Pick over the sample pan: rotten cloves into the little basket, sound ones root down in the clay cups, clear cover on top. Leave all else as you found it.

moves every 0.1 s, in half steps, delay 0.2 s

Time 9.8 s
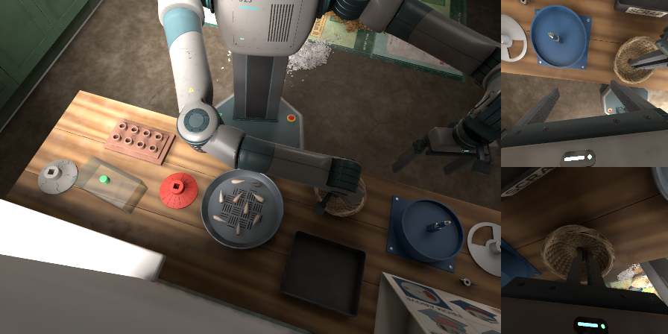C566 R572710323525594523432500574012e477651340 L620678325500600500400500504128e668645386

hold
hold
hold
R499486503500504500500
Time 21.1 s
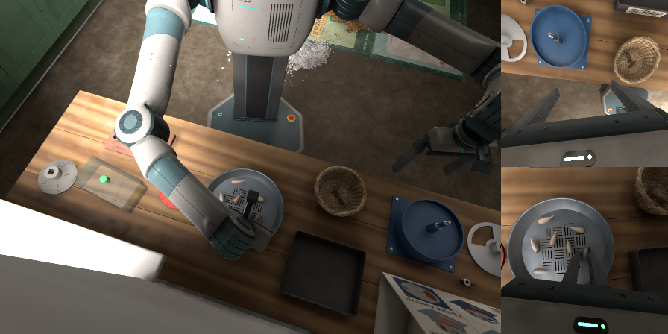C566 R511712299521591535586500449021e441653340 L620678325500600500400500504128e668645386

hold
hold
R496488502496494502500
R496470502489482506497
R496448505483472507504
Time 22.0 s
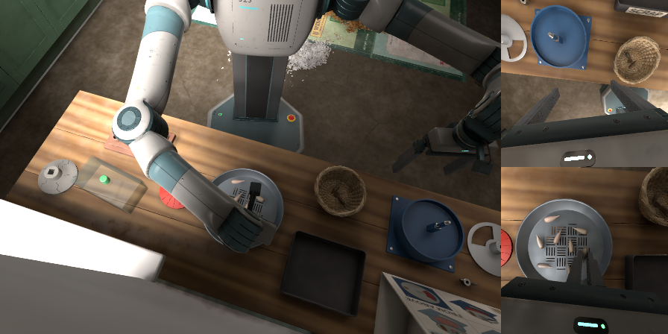C566 R511705299514594530592499460011e441648339 L620678325500600500400500504128e668645386

R441460542474456507500
R432474546475456504500
R427486549474456503500
R425492550475458500500
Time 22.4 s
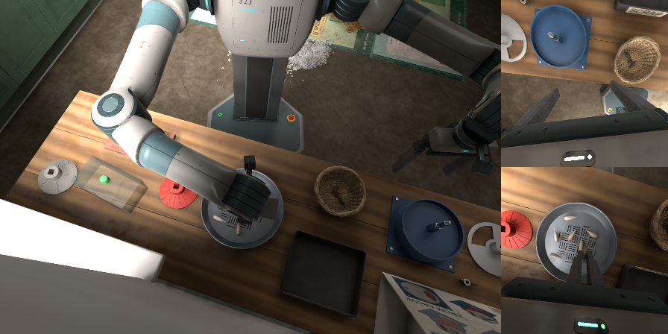C566 R505696303503598517599500484011e433638340 L620678325500600500400500504128e668646385

R424494553474458498500
R425498555475458496500
R428498555475456496500
R428498555474456494500
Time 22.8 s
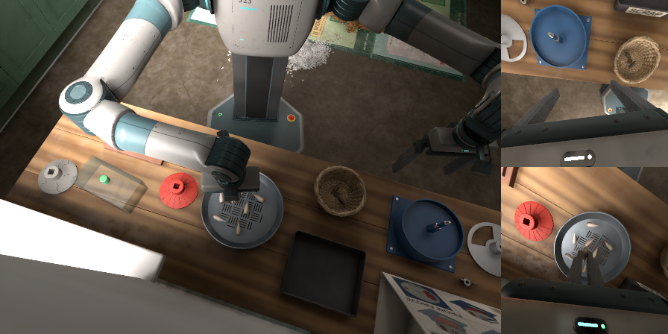C566 R493694311500600502600500508011e416636345 L620678325500600500400500504128e668646386

R427496554476456493500
R425494555475458491500
R423492556475458488500
R422492558477458487500e381526608
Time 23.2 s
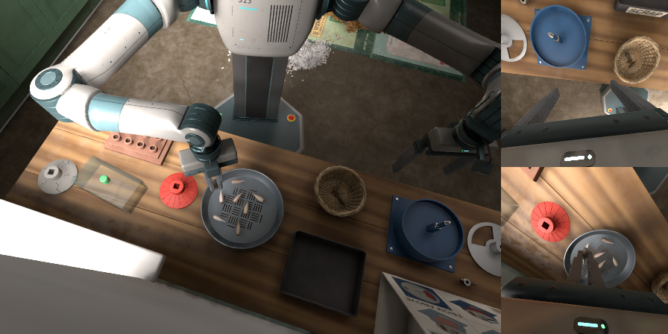C566 R481694320505599487595500533011e398638355 L620678325500600500400500504128e668646386

R422492558478456485500
R423494556478456485500
R425496555477456483500
R426496552479458482500
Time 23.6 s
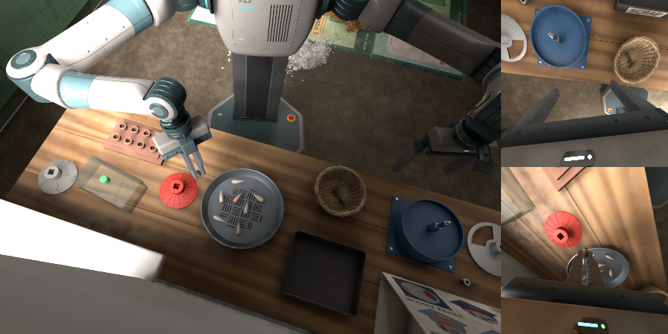C566 R469693328516596476584500554011e378641371 L620678325500600500400500504128e668645386

R424494553481458481500
R424494553484456479500
R426494552483456477500
R428496551485456476500
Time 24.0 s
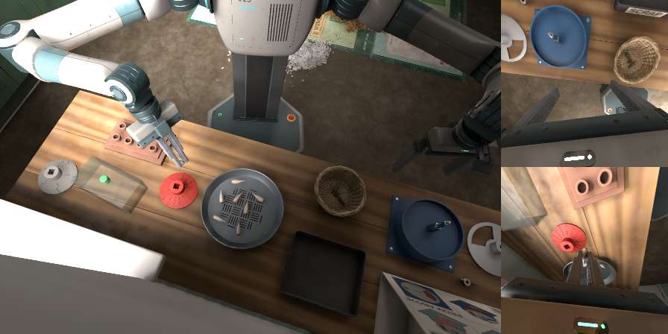C566 R456693337532590471568500573011e361643396 L620678325500600500400500504128e668645386

R429496550484456475500
R428494551487456475500
R426496552488458474500
R424496553490458474500
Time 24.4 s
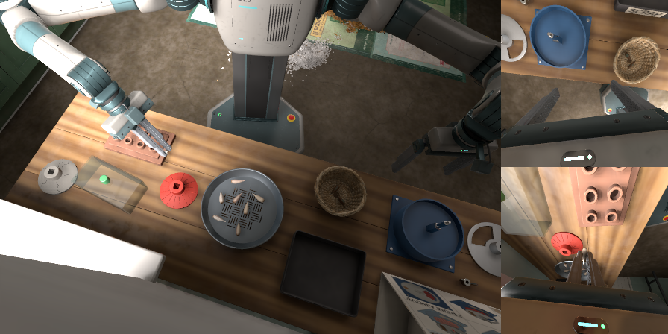C566 R444692345550582474548499588011e351640424 L620678325500600500400500504128e668645386

R424496553492456473500
R426494552492456473500
R427492554494456472500
R429492553496456472500
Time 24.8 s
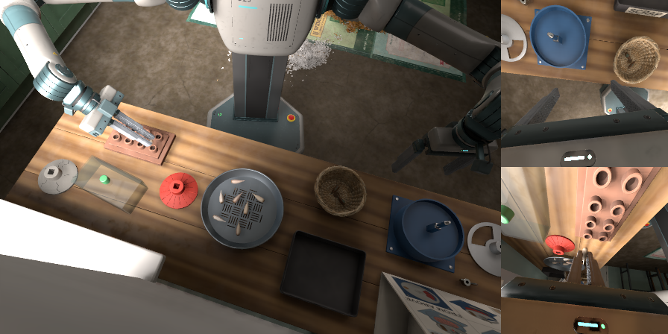C566 R432692353567572483526499597011e349635440 L620678325500600500400500504128e668645386

R429492554498456471500
R431492554500454470500
R429494554501454472500
R430500552503454473500
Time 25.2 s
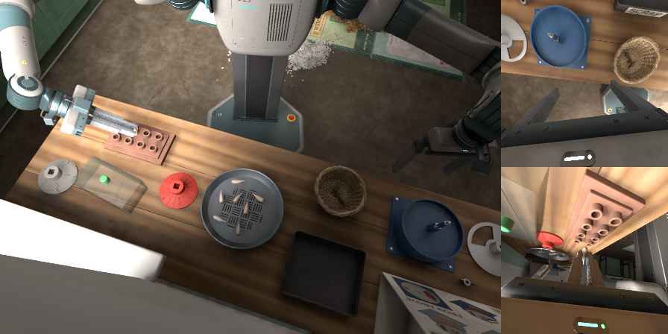C566 R420691361580560499502499600011e349634444 L620678325500600500400500504128e668645386

R436508549506456474500
R451520540508456473500
R466530530509456475500
R481532519507462480500e513546415
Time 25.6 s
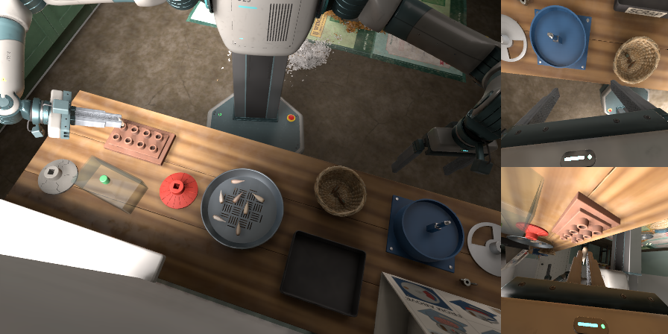C566 R408691369586547520477500597011e349638438 L620678325500600500400500504128e668645386

R492526511507472487500
R499516507503482494500
hold
R502502504
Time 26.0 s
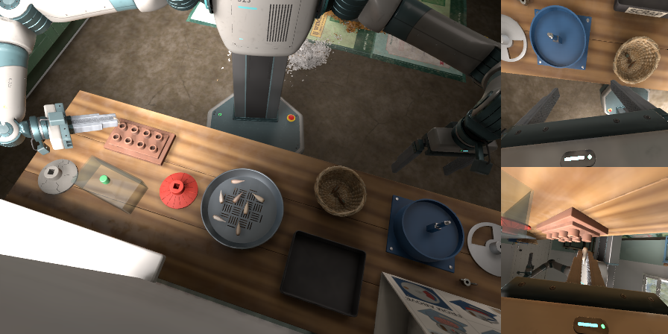C566 R403696373585534540458500591011e351645426 L620678325500600500400500504128e668646385

hold
hold
hold
hold
R503498501
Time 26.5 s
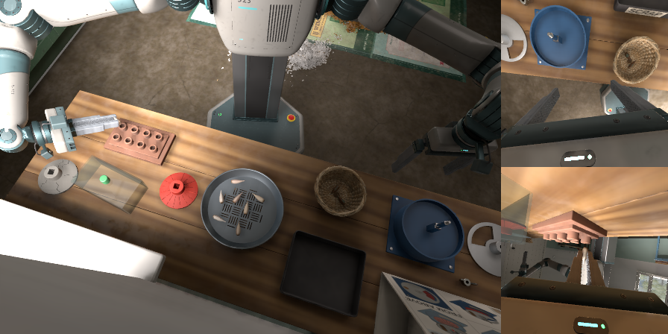C566 R403697373584533543454500589011e352646424 L620678325500600500400500504128e668646385

R504498500
hold
hold
hold
hold
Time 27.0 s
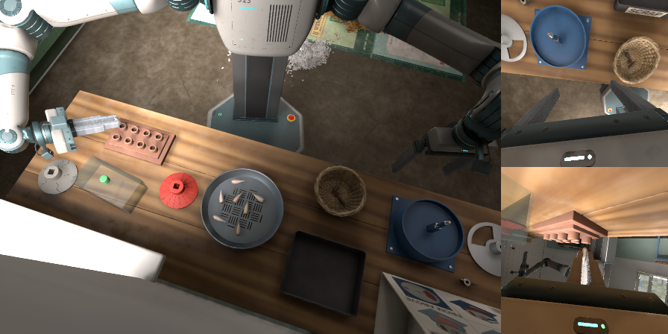C566 R404697373584533544454500589011e352646424 L620678325500600500400500504128e668646385

R503504501
R503510501
R503516501
R503518501
R503516501
R503514501
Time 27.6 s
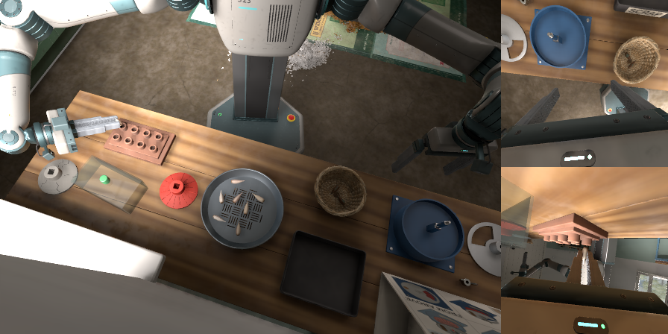C566 R404698372584533544454500589011e352646423 L620678325500600500400500504128e668646385

hold
hold
hold
hold
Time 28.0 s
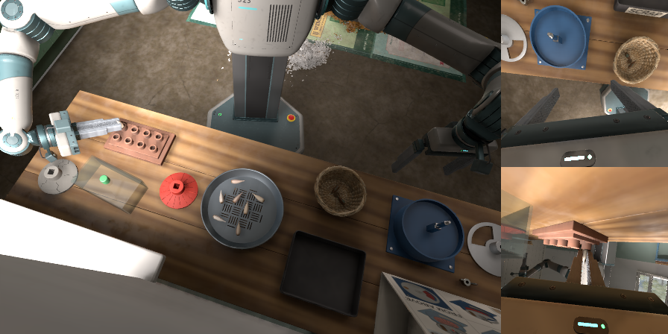C566 R404701372584533544454500589011e352647422 L620678325500600500400500504128e668646385

R502498504500500500515
R501498502500500500510
hold
hold
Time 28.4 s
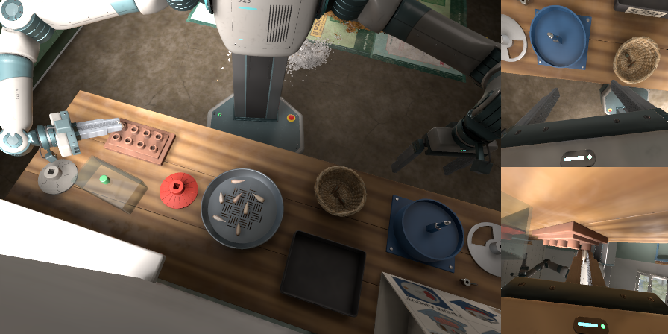C566 R404701372584533544454500589022e352647422 L620678325500600500400500504128e668646385

R501494502498500501500
R498480501494498510500
R500462496487494523500
R517450481482492533500
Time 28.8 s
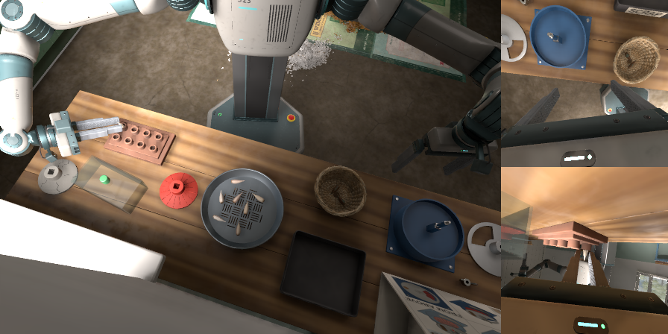C566 R404701372584533544454500589021e352647422 L620678325500600500400500504128e668646385

R541448466478490539500
R567462452476490540500
R584478445476490540500
R594492439475492541500
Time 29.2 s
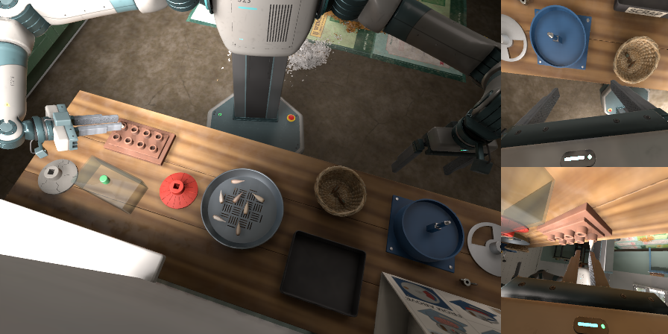C566 R407694369574552543450500586021e351643424 L620678325500600500400500504128e668646385

R599500439474492539500e520492423
R599500439474492539500e525492416
R600498441473492538500
R602498440471492539500
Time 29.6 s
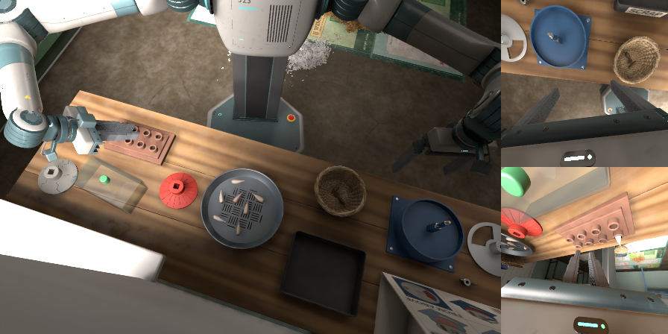C566 R422693359557573538445500584021e353642415 L620678325500600500400500504128e668646385

R603500439471492539500
R603500439471490539500
R601500438470490537500
R602500440470490537500e578478375
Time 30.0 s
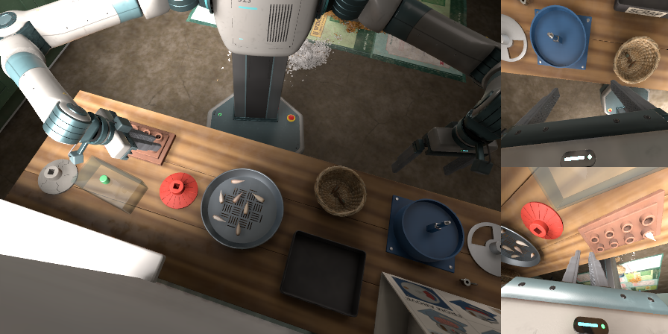C566 R439693349537589528441499581021e359641399 L620678325500600500400500504128e668646385

R600500441469492535500e590472373 Le498502496
R602500440469492535500
R602502440467490536500
R602500440467490536500
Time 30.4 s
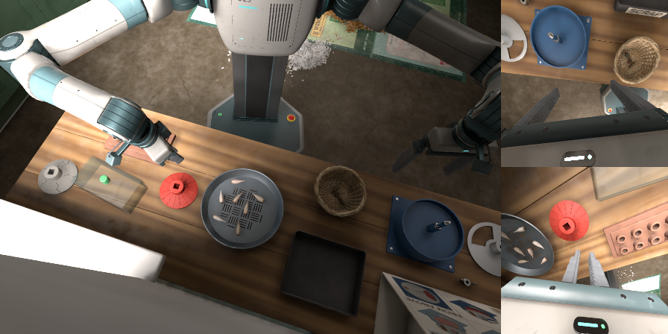C566 R456693339516598514437499577021e372638378 L620678325500600500400500504128e668645386

R601500443467490536500
R598500442466490534500
R598502442466490534500
R598504442465490533500e653456421
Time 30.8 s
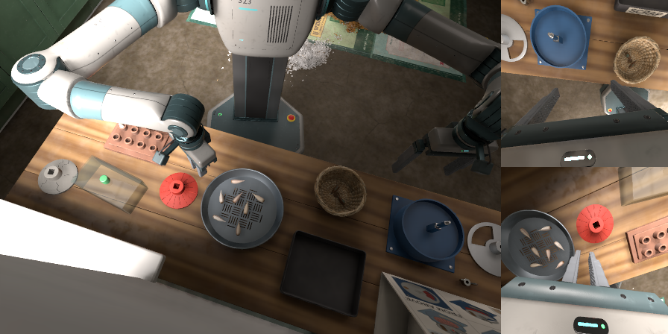C566 R472693329495600497432499574021e392633359 L620678325500600500400500504128e668646385

R597508445465490533500e657444433
R588518452463490532500e653446446
R575532461463490532500e648454458
R547544474464490531500e630472470
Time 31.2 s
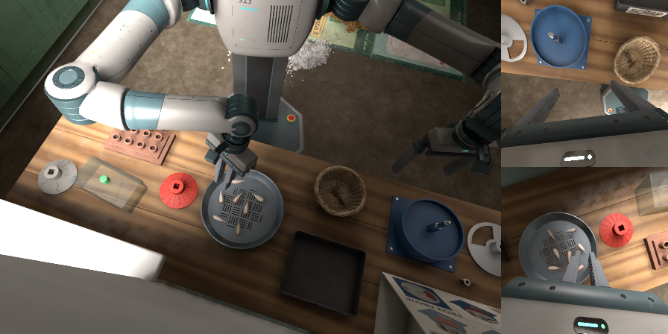C566 R489695320477595478429499570021e416627345 L620678325500600500400500504128e668645386

R526544486468490529500e612478480
R509536495473492522500e580482488
R502520499481494515500e556482494
R499510503e531486499
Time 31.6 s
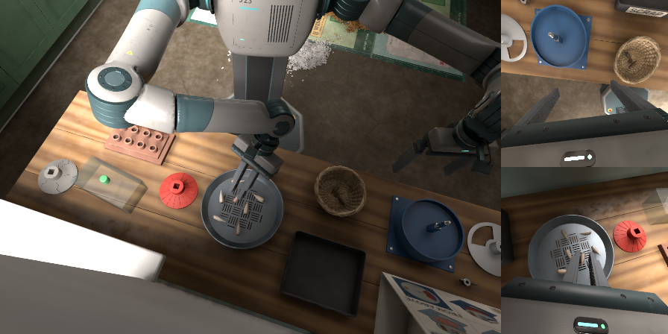C566 R497702315463583459425500566021e439621339 L620678325500600500400500504128e668645386

hold
hold
hold
hold
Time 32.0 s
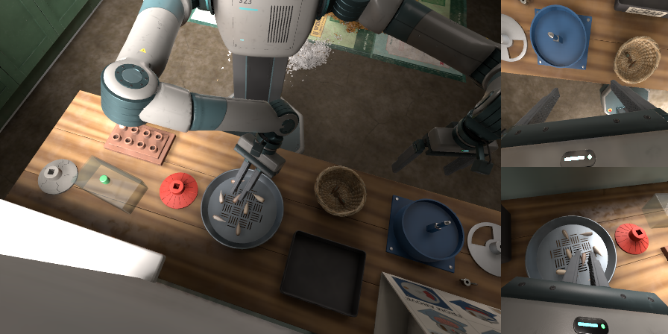C566 R497704315460578453424500565021e446618339 L620678325500600500400500504128e668646385

hold
R496498502
R495500503
hold
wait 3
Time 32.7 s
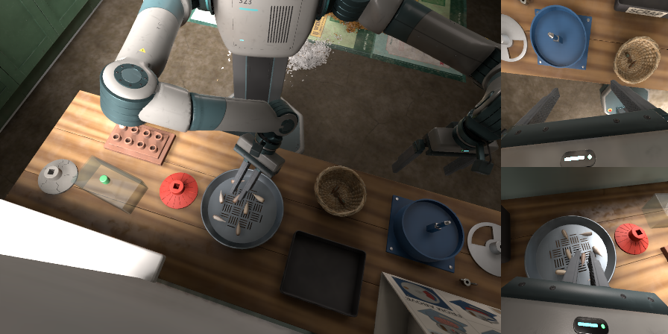C566 R497704315460579453424500565021e446618339 L620678325500600500400500504128e668646385

R498510501
R496522502
R497532504
R499534503
R499528503
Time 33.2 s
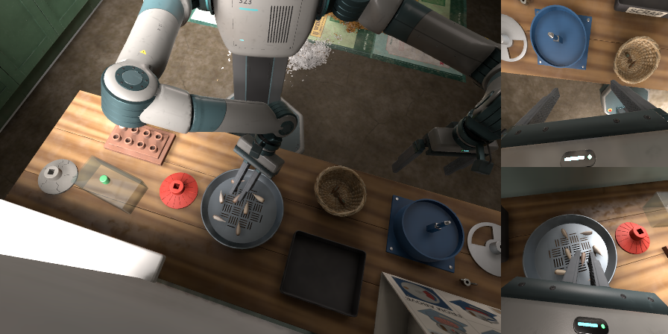C566 R497706315460579453424500565021e446619339 L620678325500600500400500504128e668646385

R499520503
hold
hold
hold
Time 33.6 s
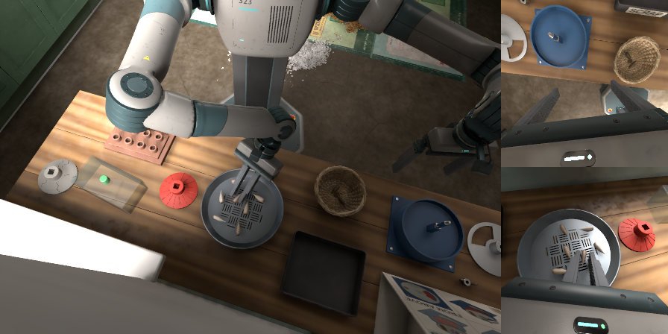C566 R497711315460579453424500565021e447622338 L620678325500600500400500504128e668646385

hold
R498498501500500500488
hold
R498498501500500500497
hold
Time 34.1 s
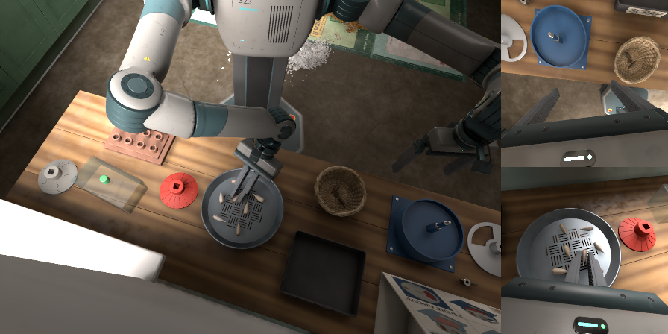C566 R497711315460579453424500565011e447623338 L620678325500600500400500504128e668646385

R498488501504498495500
R499470503514496488500
R496446505525492479500
R490428510533490473500
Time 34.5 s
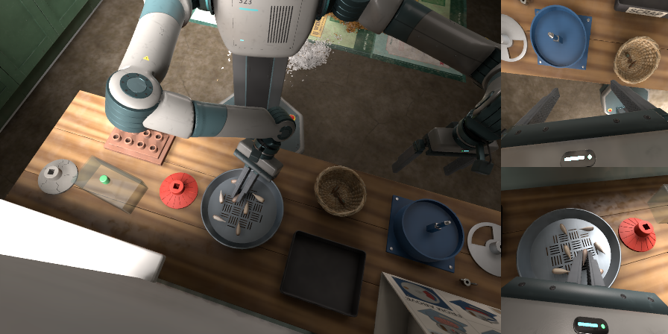C566 R497710315461580454423500564011e446623338 L620678325500600500400500504128e668646385

R475424521536490469500
R457430535538490470500
R440448549538488470500
R425466559539488472500
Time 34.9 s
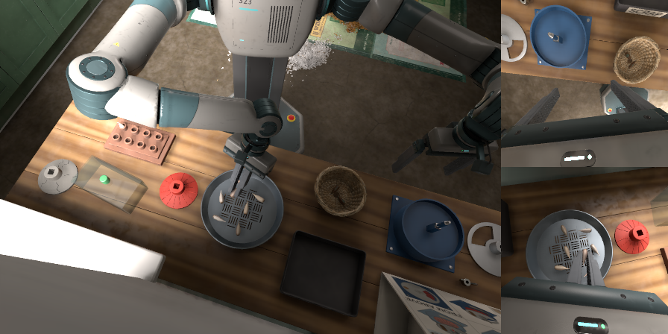C566 R495700317475591467420500560011e432616342 L620678325500600500400500504128e668646385

R417482566539488472500
R414490568542488473500
R414492568543488474500e377528572
R413492566543488474500
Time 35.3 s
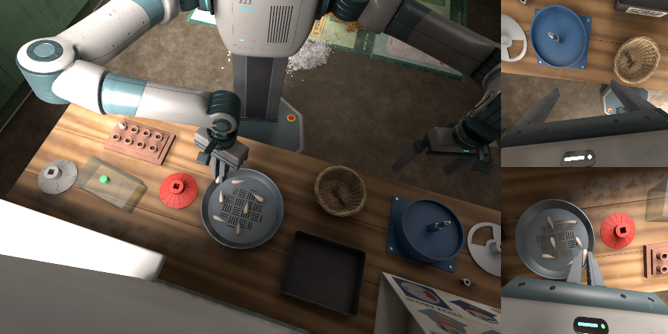C566 R483694326492599487416501554011e408616350 L620678325500600500400500504128e668646385

R415492565544490476500
R413494566544490476500
R413494566544488476500
R413494566542488477500
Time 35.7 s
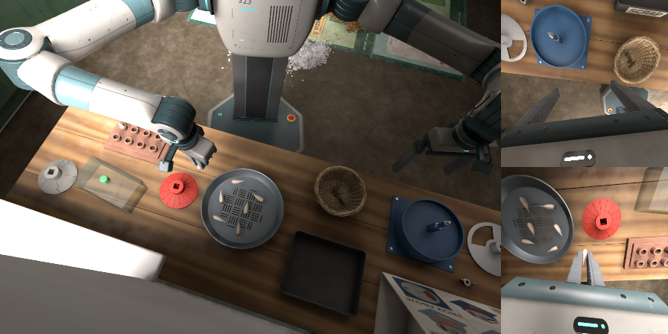C566 R469693336507599511413500549011e389621362 L620678325500600500400500504128e668646386

R413492566543488479500e443532558
R414492568544488481500e454528550
R414492568546488480500e462526543
R414490568547488481500 Le499500498
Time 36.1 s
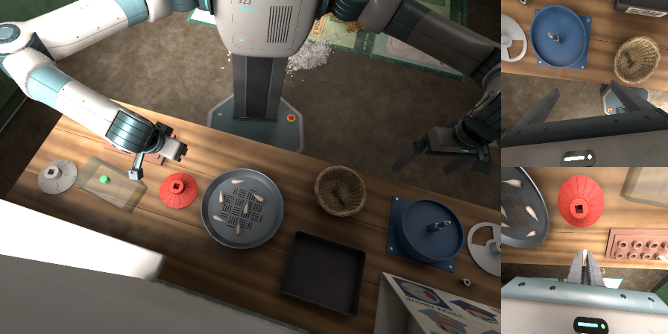C566 R455693346518592535410501543011e376627373 L620678325500600500400500504128e668646386

R416496564547488481500e474532532
R423506560545488482500e484536520
R440516549545488482500
R458530536544488485500
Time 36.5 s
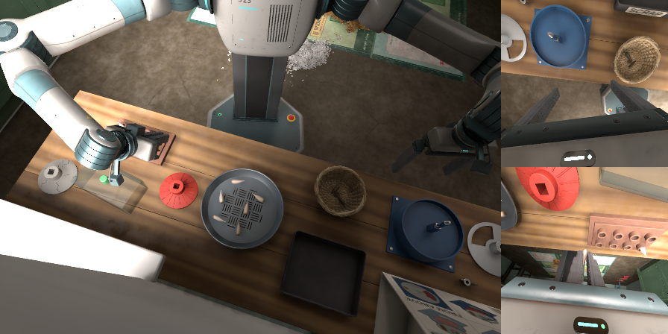C566 R441692357524577559407500537011e370632381 L620678325500600500400500504128e668645386

R478532521537490489500
R490526510527492492500
R497516506516494496500
hold
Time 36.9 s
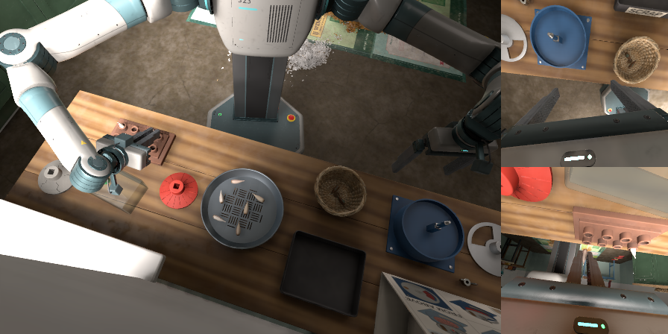C566 R434696362526559577405500532011e370639381 L620678325500600500400500504128e668645386

hold
hold
hold
hold
hold
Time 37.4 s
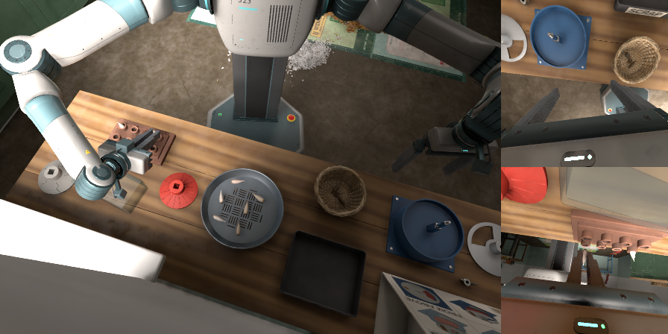C566 R434698363525555580405500530011e372641379 L620678325500600500400500504128e668645386

R500504500
R502510499
R502516499
R502516499
R500514500
R499512503
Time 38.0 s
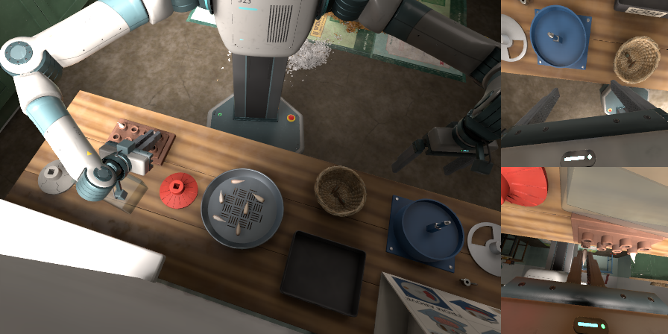C566 R434699362525555580405500530011e372642378 L620678325500600500400500504128e668645386

R499508503
hold
hold
hold
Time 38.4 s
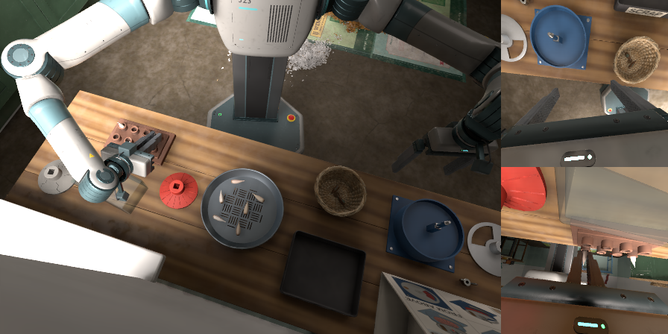C566 R434701362525554580405500530011e373643378 L620678325500600500400500504128e668645386

R500500500500500500515
R500500500500500500510
hold
hold
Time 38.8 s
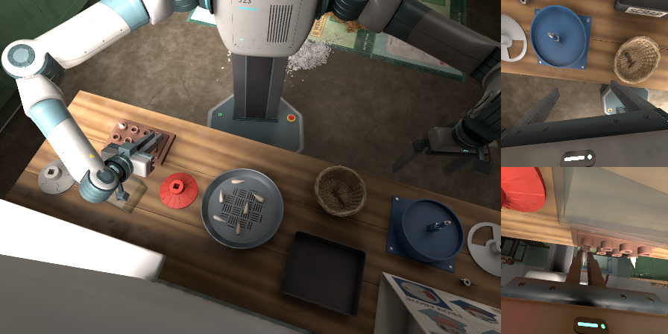C566 R434702362525554580405500530026e373643378 L620678325500600500400500504128e668645386

R499494503497500499500
R499480498486500503500
R502460492474498507500e488456511
R518446479463496511500
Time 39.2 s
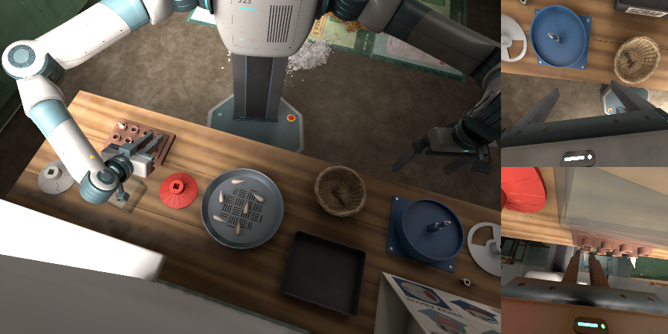C566 R434702362525554580405500530021e373643378 L620678325500600500400500504128e668645386

R535444465458496514500
R559460450455496513500
R577476440453496514500
R588490431452496512500
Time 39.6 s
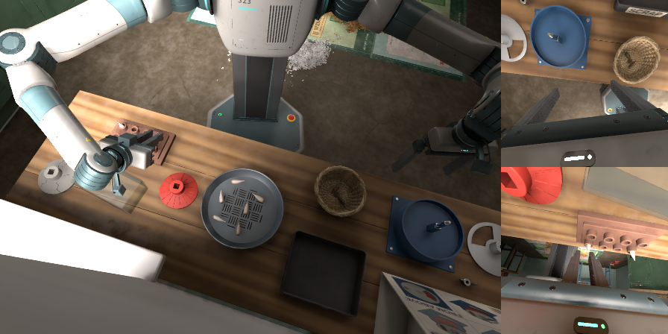C566 R436695359521569570404500528021e371636379 L620678325500600500400500504128e668645386

R591494430452496512500
R590498428454496512500e555466443
R589502429454496512500e558466443 Le498502496
R589504429451496511500
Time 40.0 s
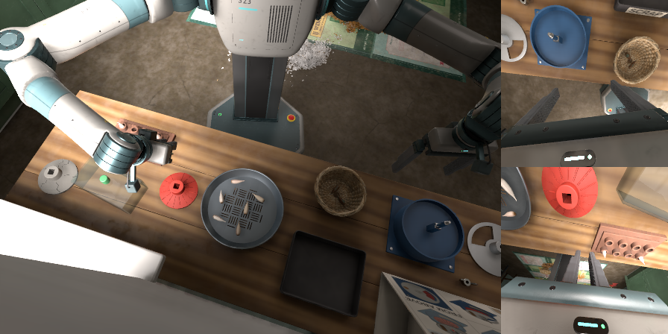C566 R449692348513586550403500526021e377630372 L620678325500600500400500504128e668645386

R587506430451496511500
R590500431451496511500
R591498432453496510500
R592498434453496510500
